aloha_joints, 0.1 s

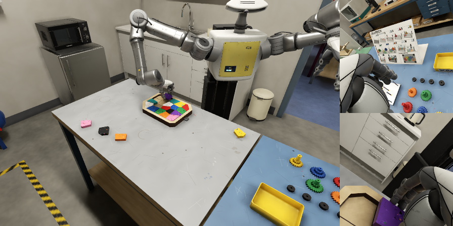R joints 63 125 -119 127 -59 70 32, 108 -437 908, -11 10 -99, -70 70 15, 41, tips 14 22 134, 26 79 136, 7 79 136, -11 47 60. L joints 103 61 -68 118 80 -89 80, 616 117 1240, 0 0 -100, -100 0 0, 104, tips 9 10 133, 25 -112 135, 7 -113 135, -11 -113 131. Torso joints 705. Base. Camera 1199 -510 1543, -81 7 -58, 9 100 0
[1.790, 1.069, -1.181, 2.065, 1.402, -1.553, 1.400, 1.00, 0.009, 0.010, 0.133, 0.025, -0.112, 0.135, 0.007, -0.113, 0.135, -0.011, -0.113, 0.131, 1.093, 2.183, -2.083, 2.209, -1.036, 1.224, 0.552, 0.39, 0.014, 0.022, 0.134, 0.026, 0.079, 0.136, 0.007, 0.079, 0.136, -0.011, 0.047, 0.060, 0.705, 0.000, 0.000, 0.000]

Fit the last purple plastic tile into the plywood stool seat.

[1.790, 1.069, -1.181, 2.065, 1.402, -1.553, 1.400, 1.00, 0.009, 0.010, 0.133, 0.025, -0.112, 0.135, 0.007, -0.113, 0.135, -0.011, -0.113, 0.131, 1.079, 2.150, -2.110, 2.194, -1.032, 1.178, 0.542, 0.25, 0.012, 0.036, 0.131, 0.025, 0.072, 0.134, 0.007, 0.073, 0.133, -0.011, 0.047, 0.061, 0.705, 0.000, 0.000, 0.000]
